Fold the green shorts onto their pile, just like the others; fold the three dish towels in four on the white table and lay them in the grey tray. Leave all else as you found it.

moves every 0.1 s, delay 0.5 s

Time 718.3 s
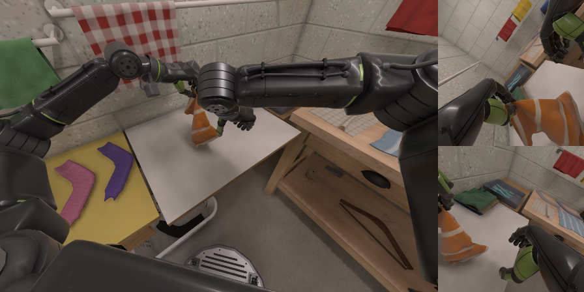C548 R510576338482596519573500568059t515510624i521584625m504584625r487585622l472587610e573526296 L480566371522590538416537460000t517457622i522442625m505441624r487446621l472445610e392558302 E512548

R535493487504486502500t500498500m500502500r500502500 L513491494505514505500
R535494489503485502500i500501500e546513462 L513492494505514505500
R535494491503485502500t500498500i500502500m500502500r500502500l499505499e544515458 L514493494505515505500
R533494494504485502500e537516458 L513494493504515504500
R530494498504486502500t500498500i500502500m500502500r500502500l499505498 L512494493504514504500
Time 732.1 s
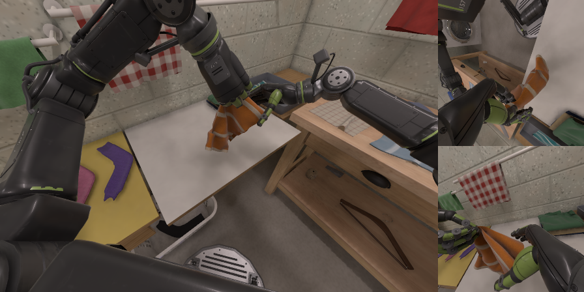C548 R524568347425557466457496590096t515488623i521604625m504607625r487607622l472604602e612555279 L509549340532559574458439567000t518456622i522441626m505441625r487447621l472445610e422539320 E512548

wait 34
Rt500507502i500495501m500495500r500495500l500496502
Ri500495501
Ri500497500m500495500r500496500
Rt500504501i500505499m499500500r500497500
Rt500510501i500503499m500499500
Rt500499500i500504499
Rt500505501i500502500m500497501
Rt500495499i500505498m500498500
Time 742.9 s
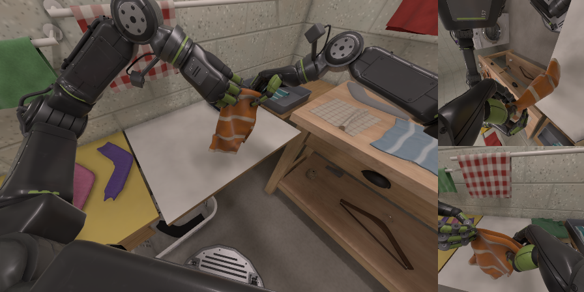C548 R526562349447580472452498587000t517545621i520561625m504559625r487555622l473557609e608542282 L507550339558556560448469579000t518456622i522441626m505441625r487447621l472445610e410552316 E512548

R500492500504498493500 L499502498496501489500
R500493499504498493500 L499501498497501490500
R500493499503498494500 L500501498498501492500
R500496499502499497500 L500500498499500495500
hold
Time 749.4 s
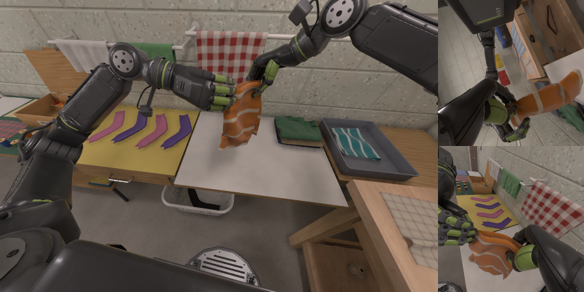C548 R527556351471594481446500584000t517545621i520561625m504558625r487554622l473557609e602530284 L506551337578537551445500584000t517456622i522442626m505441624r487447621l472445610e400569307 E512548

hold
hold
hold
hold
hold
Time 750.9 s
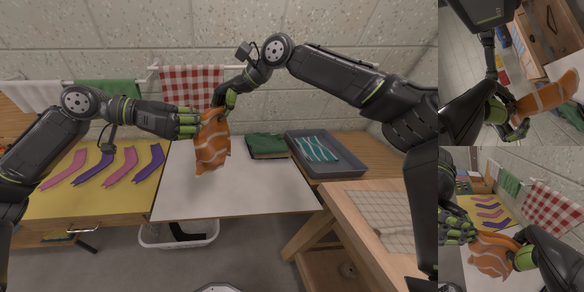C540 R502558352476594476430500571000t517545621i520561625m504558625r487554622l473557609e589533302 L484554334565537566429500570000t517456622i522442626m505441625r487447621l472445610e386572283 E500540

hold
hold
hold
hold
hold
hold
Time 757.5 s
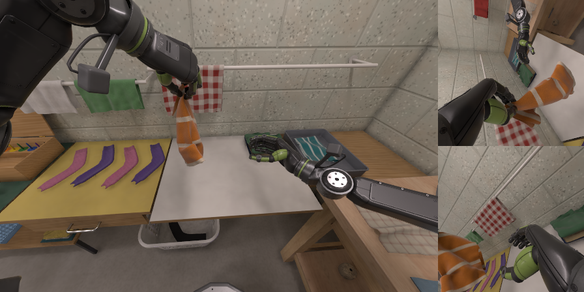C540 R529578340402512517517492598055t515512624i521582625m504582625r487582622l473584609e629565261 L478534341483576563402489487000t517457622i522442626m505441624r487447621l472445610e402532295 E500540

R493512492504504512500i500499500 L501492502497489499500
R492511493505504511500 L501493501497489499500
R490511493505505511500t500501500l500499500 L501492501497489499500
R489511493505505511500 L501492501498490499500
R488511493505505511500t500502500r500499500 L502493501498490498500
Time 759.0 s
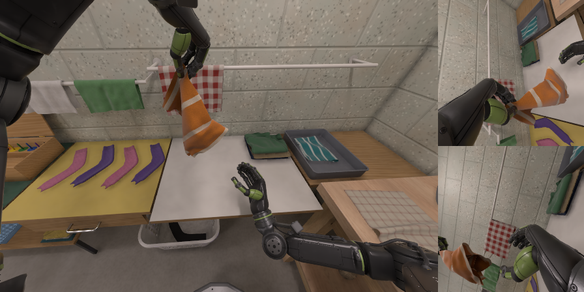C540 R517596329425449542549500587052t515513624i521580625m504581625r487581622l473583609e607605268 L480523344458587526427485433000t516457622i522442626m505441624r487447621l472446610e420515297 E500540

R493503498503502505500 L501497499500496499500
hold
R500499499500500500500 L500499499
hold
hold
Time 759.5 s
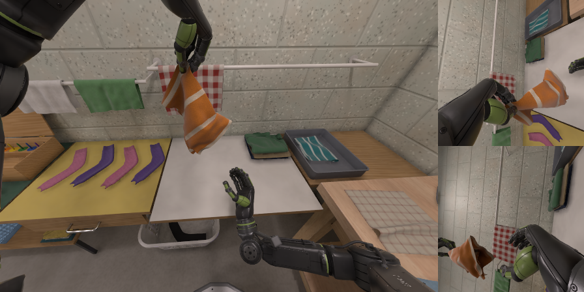C540 R511600327438433541555500583051t515514624i521580625m504580625r487580622l473582609e593615270 L482521345458589517437486423000t516457622i522442626m505441624r487447621l472446610e424511296 E500540

hold
L499499498
R499499500 L498499498
hold
hold
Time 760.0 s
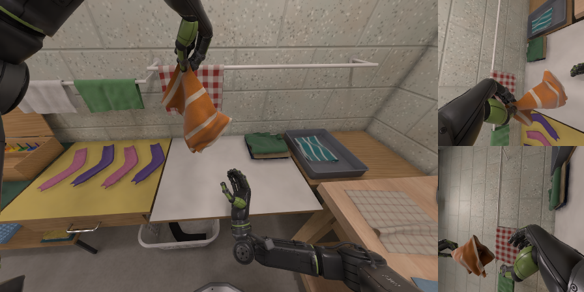C540 R510600327442429540557500582050t515514624i521580625m504580625r487580622l473582609e589617270 L482521345459590516440486421000t516457622i522442626m505441624r487447621l472446610e425510296 E500540

L500499499
hold
hold
hold
hold
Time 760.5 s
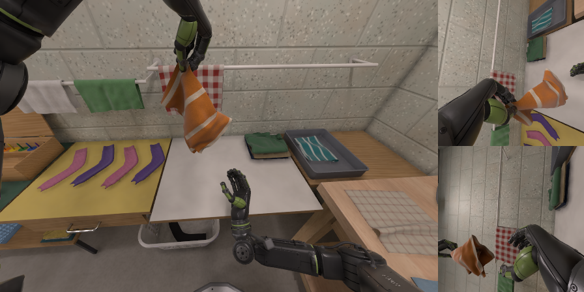C540 R510601327442429540557500582050t515514624i521580625m504580625r487580622l473582609e589617270 L481521345459590516440486421000t516457622i522442626m505441624r487447621l472446610e425511296 E500540

hold
hold
hold
hold
hold
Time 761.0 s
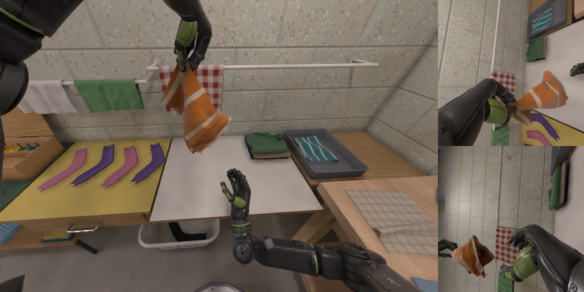C540 R509601327442429540557500582050t515514624i521580625m504580625r487580622l473582609e589617270 L482521345459590516440486421000t516457622i522442626m505441624r487447621l472446610e425511296 E500540

hold
R498494503500497500500t500501500r500499500l500499500
R497489508500494499500t500506500i500497500m500498500r500498500l500498500
R496486512500491499500t500501500i499500500m500499500
R495484513500490499500t500506500i500497500m500498500r500498500l500497500
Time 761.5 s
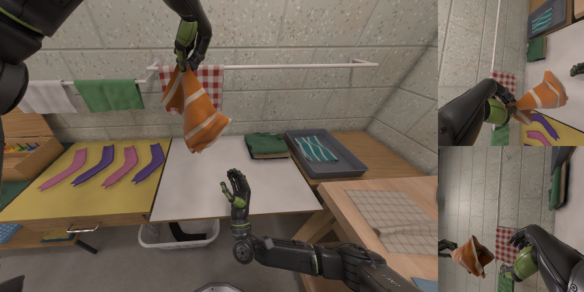C540 R509601327442429540557500582050t515514624i521580625m504580625r487580622l473582609e589617270 L482521345459590516440486421000t516457622i522442626m505441624r487447621l472446610e425511296 E500540

R494483514499489498500t500499500i499500500m500499500l500498500
R493482515499489498500t500505500i500497500m500498500r500498500l500498500
R493481515500489499500t500499500m500497500e507482516
R493481515500489499500t500505500i500497500m500499500r500498500l500498500e506481516
R494483514499489498500t500499500m500498500e506482514
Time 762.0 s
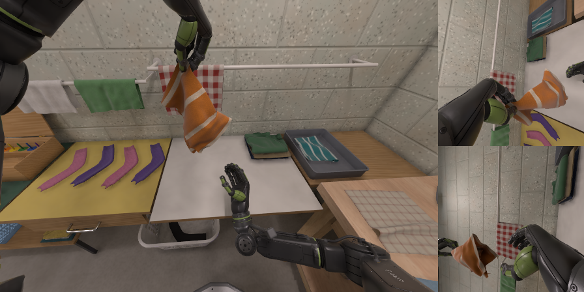C540 R508596331437430534548500588046t515517624i521578625m504579625r487578622l473581609e591614273 L482521345459590516440486421000t516457622i522442626m505441624r487447621l472446610e425511296 E500540

R494484513499490498500t500505499i500498500r500498500l500498500
R495485512500491499500t500499500i501500500m500499500
R496487510500492499500t500504500i500498500m500499500
R497492505t500498500i500499500m500499500
Rt500498500
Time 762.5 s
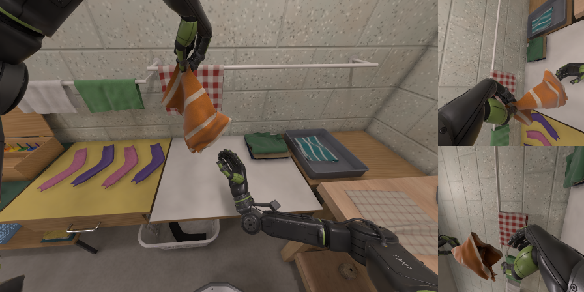C540 R504587339430432521529500596039t515521624i521575625m504576625r487576622l473578609e595606281 L482521345458590516440486421000t516457622i522442626m505441624r487447621l472446610e425511296 E500540

Rm500499500
hold
R500499500500499500500
R500499502500496500500
R500499505500492499500t500499500i500501500
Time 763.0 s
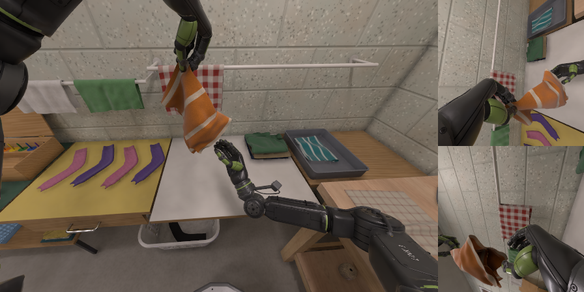C540 R502582344427433512516500599036t515522624i521573625m504574625r488574622l473576609e596599285 L482521345459590516440486421000t516457622i522442626m505441624r487447621l472446610e425510296 E500540

R499498506500490499500
R498497507500489499500m500501500
R496496506500489498500
R496495505501489498500
R495494504501490499500
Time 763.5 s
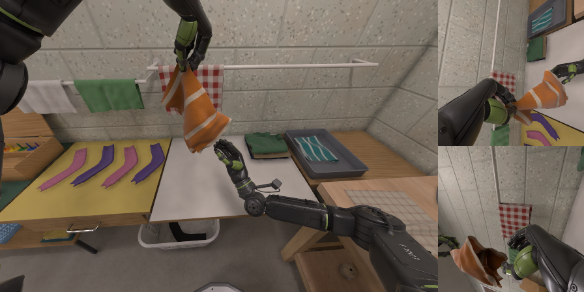C540 R502581345426433509512500599038t515521624i521573625m504573625r488574622l473576609e597599286 L482521345459590516440486421000t516457622i522442626m505441624r487447621l472446610e425510296 E500540

R493493503500491499500r500501500l500501500
R492492502500493499500
R492492501500495499500
R491491500500496499500
R490490499500498500500
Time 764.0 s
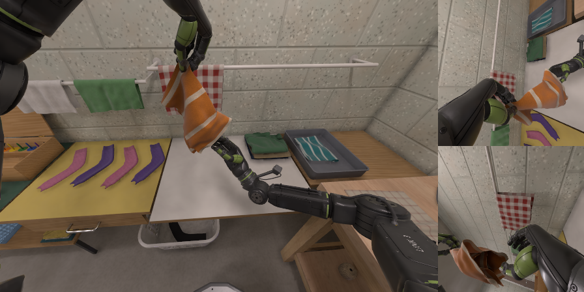C540 R500580348424435494492500600039t515520624i521574625m504574625r488574622l473576609e597592290 L482521345458590516440486421000t516457622i522442626m505441624r487447621l472446610e425510296 E500540

R487488498e493495507
R485486496e492497507
R484486495
R485487496
R491492497
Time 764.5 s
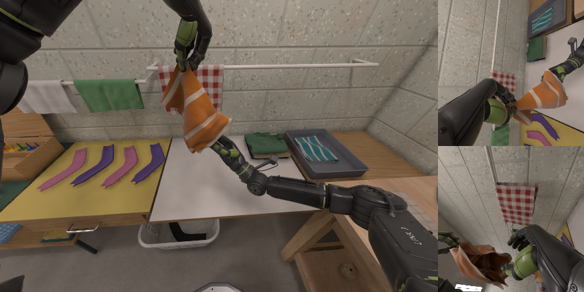C540 R496576349425436486482500598039t515520624i521574625m504574625r487575622l473577609e596588294 L482521344458590516440486421000t516457622i522442626m505441624r487447621l472446610e425510296 E500540

hold
hold
hold
Rt500501500i500499500m500499500r500499500l500499500
Rt500502500r500495500l500495500
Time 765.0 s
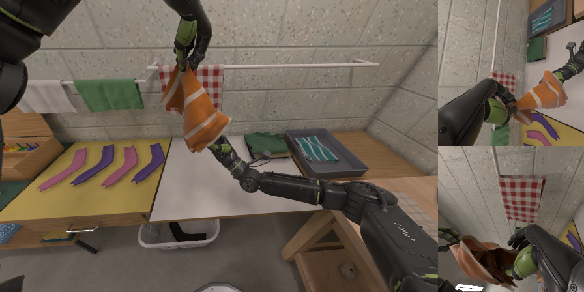C540 R489570348425436486482500598039t515520624i521574625m504574625r487575622l473577609e592587296 L482520344459590516440486421000t516457622i522442626m505441624r487447621l472446610e425510296 E500540

Rt501508499i500496500m500498500
Rt500503500i500499500m500499500
R500498499t501510498i500495499m500497499
Rt500501500i500499500m500499500
Rt500507498i500495499m500497499
Rt499499500i500500501m500500501
Rt500506499i500497500m500498500r500497500l500496500
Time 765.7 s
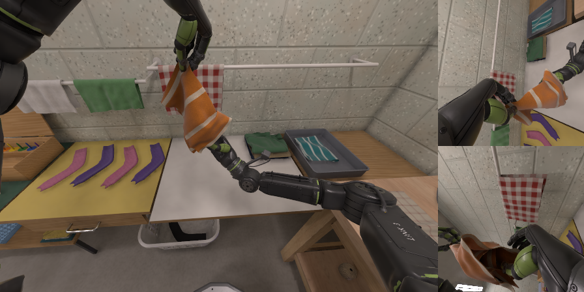C540 R489570347425436486482500598035t515522624i521572625m504573625r487571622l473573609e591587297 L482520344459590516440486421000t516457622i522442626m505441624r487447621l472446610e425510295 E500540

Rt500498502i500497501m500496501r500495500l500495500
Rt500499502m500495500
Ri500498500m500495500
Rt500505499i500496499m500498499r500496500l500497500
Rt500504500i500495500m500495500r500495500l500495500
Rt500504500
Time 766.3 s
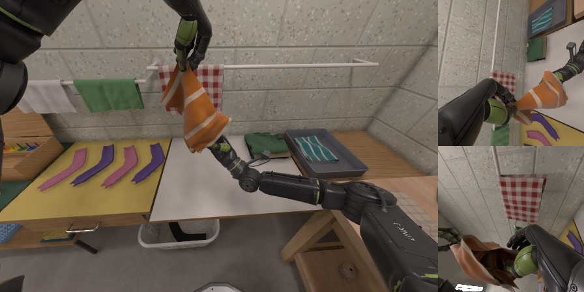C540 R489570348425436486482500598024t515530623i521568625m504571625r488569622l473571609e592587297 L482520344459590516440486421000t516457622i522442626m505441624r487447621l472446610e425510295 E500540

Rm500496500l500497500
Rt500504499i500497499m500499500r500495500l500495500
Rt501510497i500494498m500498499r500495500l500494500
Rt501512496i500493498m500497499r500495500
Rt501514495i500492497m500496498
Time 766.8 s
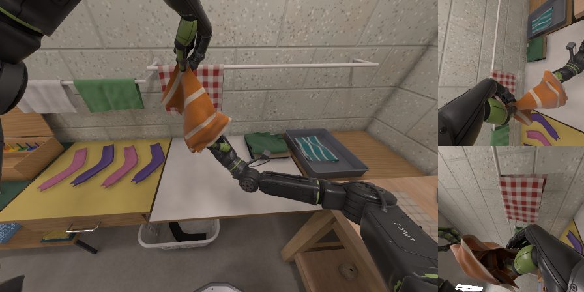C540 R489570348425436486482500598016t515532624i521562625m504564625r488562622l473565609e592587297 L482520344459590516440486421000t516457622i522442626m505441624r487447621l472446610e425510295 E500540

Rt501512496i499493498m500497499
Rm500498499
Rt502511496m500498500r500499500l499499500
Ri500491497m500497500r500498500l499498500
Rt502512495l500498500
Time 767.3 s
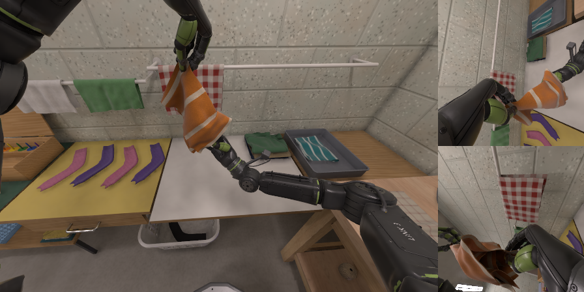C540 R489570348425436486482500598003t516540623i521556624m504560625r488556622l473558609e592587297 L482520344459590516440486421000t516457622i522442626m505441624r487447621l472446610e425510295 E500540

Ri500490496r500498500
Rm500498499l500499500
Rt502512495l500499500
hold
hold
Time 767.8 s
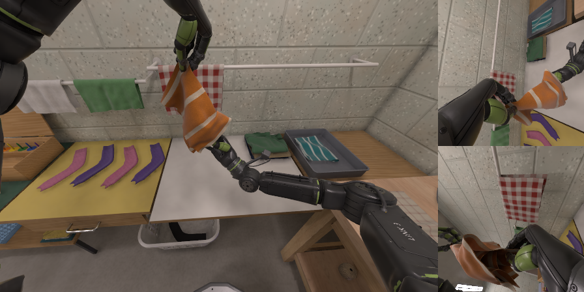C540 R489570348425436486482500598000t515543622i521556625m504555624r487553622l472555609e592587297 L482520344459590516440486421000t516457622i522442626m505441624r487447621l472446610e425510295 E500540

R499498500501500498500 L496499500499499499500
R498496502502500496500 L492500503499499498500
R496494505502501494500 L487499505499499497500
R495493506502501493500 L484497506499499497500
R496492506502501492500 L483496506499498497500
R496492506502501491500 L483495507499498496500
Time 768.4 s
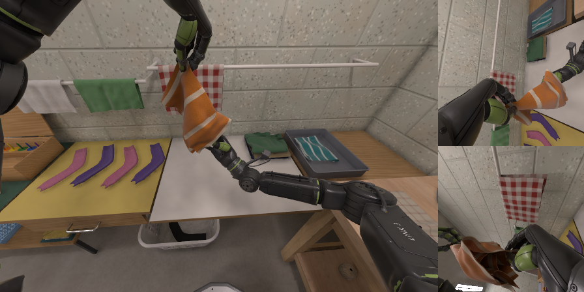C540 R489570348425436486482500598000t515544622i522556625m504555624r488552622l473554609e592587297 L482520344459590516440486421000t516457622i522442626m505441624r487447621l472446610e425510295 E500540

R496491506503502491500 L482495507499498496500
R497490507503502490500 L481496507499498496500
R497490508503502489500 L480497508498498496500
R497489508503502489500 L480497508498498495500
R497489508503501488500 L480498508499497495500
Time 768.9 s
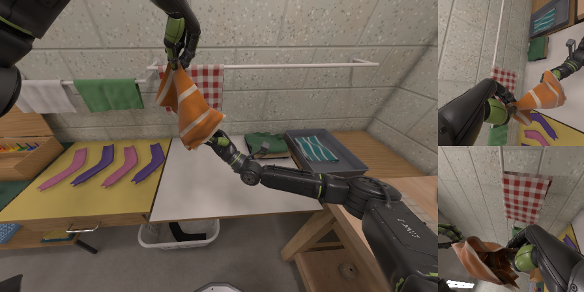C540 R487568350418445485483499598000t515544622i522556625m504555624r488552622l473554609e592583298 L475520348463592513441487420000t516457622i522442626m505441624r487447621l472446610e421512295 E500540

R498489507504501488500e501478505 L481498508499497495500
R500488507504502488500e503478503 L481498508498497494500
R500487507504502487500 L482499508498497494500
R501486506504502486500 L483501508498498494500
R502486506504502486500 L484501507498498494500
